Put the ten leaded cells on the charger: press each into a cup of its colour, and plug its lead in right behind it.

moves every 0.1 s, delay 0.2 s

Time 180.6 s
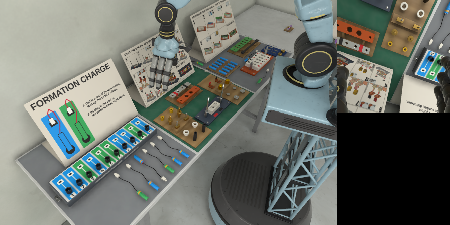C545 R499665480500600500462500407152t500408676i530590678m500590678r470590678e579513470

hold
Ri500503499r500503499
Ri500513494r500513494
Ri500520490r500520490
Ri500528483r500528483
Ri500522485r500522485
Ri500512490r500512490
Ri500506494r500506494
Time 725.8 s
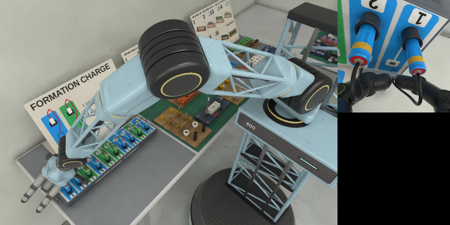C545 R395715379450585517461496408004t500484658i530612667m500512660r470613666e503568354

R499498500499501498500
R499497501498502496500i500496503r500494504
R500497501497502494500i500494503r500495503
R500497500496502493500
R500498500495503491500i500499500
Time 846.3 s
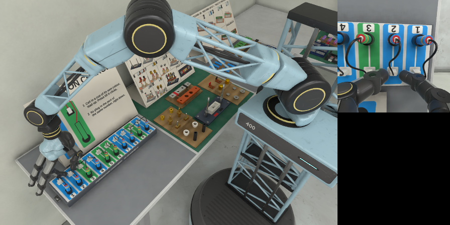C545 R405712387507598484433493426017t500479676i530624657m500519678r470625657e489571395

R497489504
R498484504
R501481505
R506478507
R511477509
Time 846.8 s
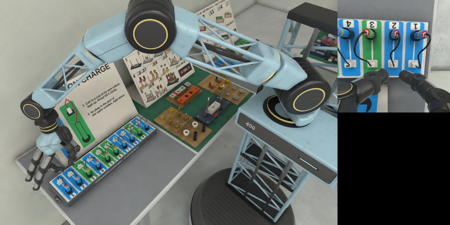C545 R404705390507599484433493426017t500479676i530624657m500519678r470625657e491567397

R516477513
R519479515e515475504
R517484512
R512490507
R506496504
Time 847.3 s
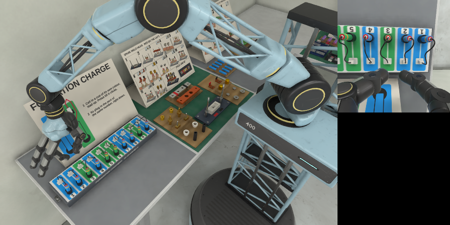C545 R412694396506599484433492426017t500479676i530624657m500519678r470625657e498555399

hold
hold
hold
R505500506
R511500514
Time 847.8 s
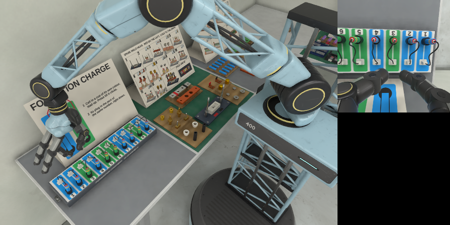C545 R413693397507599484433493426017t500479676i530624657m500519678r470625657e499553399

R520499524
R527498531
R531499536
R531500536
R531502536
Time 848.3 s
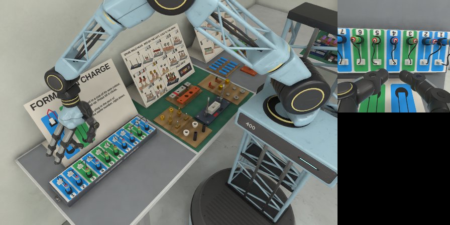C545 R425693410507599484433493426017t500479676i530624657m500519678r470625657e504546407

R530502536
R528503535e509491516
R525505534e507494515
R521508532
R517510531
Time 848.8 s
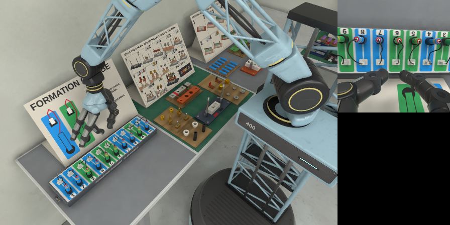C545 R440694428507598484433493426017t500479676i530624657m500519678r470625657e510540417

R514513525
R511516518
R508518512
R506519508
R504515504
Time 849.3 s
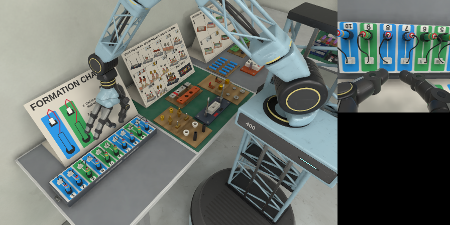C545 R447702440507598484433493426017t500479676i530624657m500519678r470625657e509543425

R502509502
R501504501
hold
hold
hold
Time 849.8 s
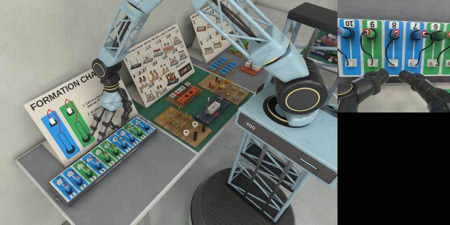C545 R448707442507598484433493426017t500479676i530624657m500519678r470625657e507545426

R500501499
R500504498
R500507498
R500509498
R501509498
R502508498
R503507498
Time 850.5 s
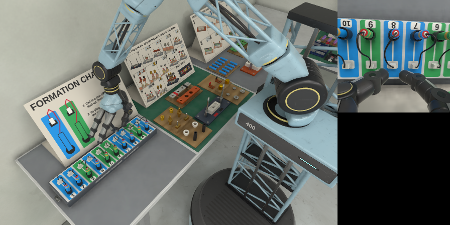C545 R448710441507598484433493426017t500479676i530624657m500519678r470625657e505548427

R503506497
R503505497
R503503497
R503502498
R502501499
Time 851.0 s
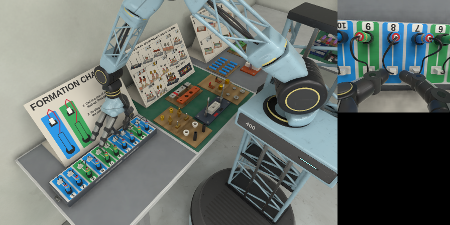C545 R450713440507598484433493426017t500479676i530624657m500519678r470625657e504549427

hold
hold
R501500500t500503500m500497500
Rt500504500m500495500
Rt500505500
Rt500504500m500495500
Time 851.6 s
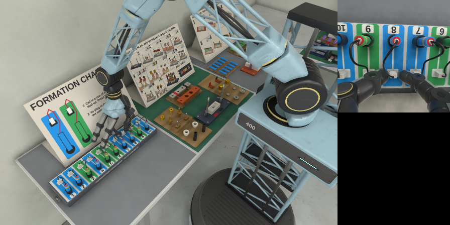C545 R450714439507599484433493426013t500481676i530624657m500517678r470625657e504549427

Rt500499500m500495500
R500500500t500505498i500498502m500491496r500498502
Rt500512495i500496504m500482491r500493506
Rt500518492i500493506m500475487r500493506
Ri500492506m500477488r500492506
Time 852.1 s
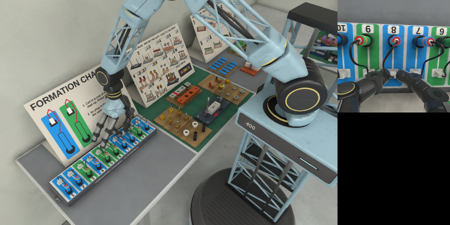C545 R450714439507598484433493426007t500483676i530623658m500513678r470623659e504549427

Ri500492506m500476489r500492506
Ri500492506m500476488r500492506
Ri500492505r500492505
Ri500492505r500492505
Ri500492505r500492505
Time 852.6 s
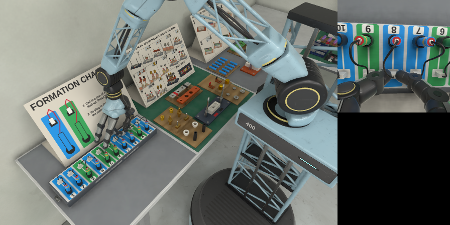C545 R450714439507598484433493426006t500484675i530611667m500513677r470611668e504549427

Ri500492505r500492505
Ri500492505r500492505
Ri500491504r500494503
hold
R500499500
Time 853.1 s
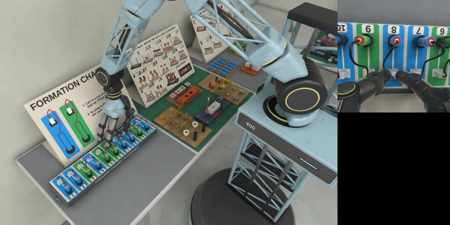C545 R450714439507598484433493426006t500484675i530598675m500513677r470598675e504549427

Ri500498501r500498501
hold
R500498501
hold
hold
hold
